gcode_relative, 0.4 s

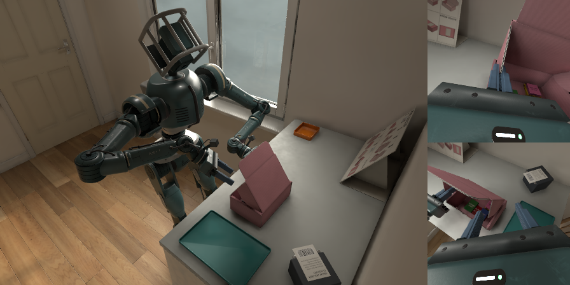R 453 -147 236, 68 40 -62, 62 -76 19, 70. L 483 110 115, 99 1 -15, 1 -100 3, 2. Base. Camera 905 -724 920, -55 60 -59, 76 65 -4

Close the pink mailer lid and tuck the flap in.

T1 G91 G1 X30.6 Y29.3 Z37.2 A-7.7 B12.8 C17.5 S69.6
T2 G91 G1 X0.0 Y0.0 Z0.0 A0.0 B0.0 C0.0 S0.3
